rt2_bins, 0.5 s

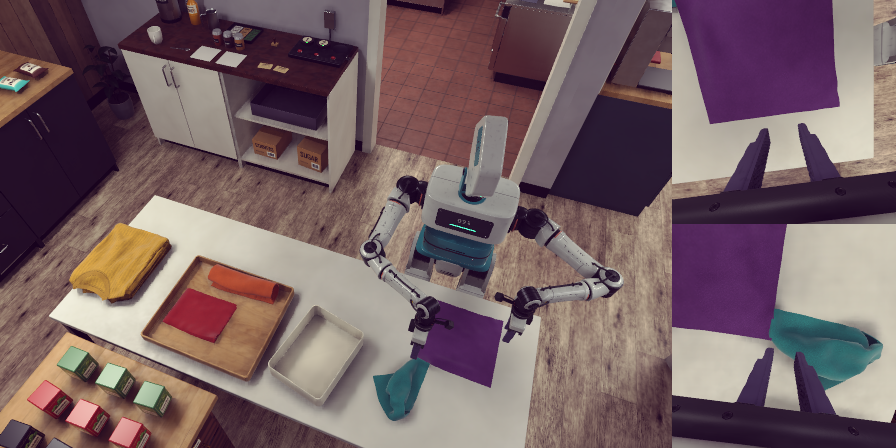R 559 -34 97, 16 0 -99, 99 0 16, 31. L 381 266 126, 0 0 -100, -100 0 0, 42. Base. Camera 1346 -31 1721, -59 -24 -77, -37 93 -1

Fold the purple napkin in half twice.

0 142 131 96 128 133 128 194 69 118 91 127 162 128 165 128 128 128
